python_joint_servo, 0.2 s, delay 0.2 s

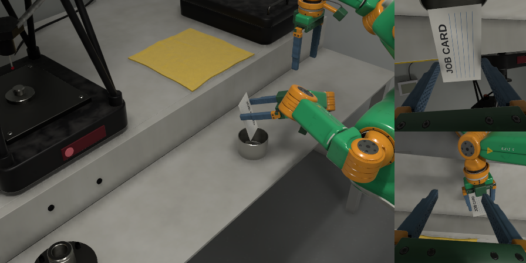R joints 132 7 -102 43 -56 116 -140, 388 -90 324, 0 0 -100, 0 100 0, 80. L joints 97 -14 -119 82 40 -98 125, 499 3 155, 89 32 -34, -34 94 0, 75. Torso joints 714. Camera -199 964 975, 55 -58 -61, -74 -68 -2
right.servo_j([2.299, 0.125, -1.773, 0.758, -0.979, 2.017, -2.447])
right.gripper.move(0.080)
left.servo_j([1.694, -0.247, -2.076, 1.437, 0.695, -1.709, 2.175])
left.gripper.move(0.075)
torso.move(0.714)

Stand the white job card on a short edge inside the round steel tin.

right.servo_j([2.299, 0.124, -1.774, 0.756, -0.979, 2.017, -2.447])
left.servo_j([1.576, -0.270, -2.125, 1.358, 0.619, -1.687, 2.201])
left.gripper.move(0.072)
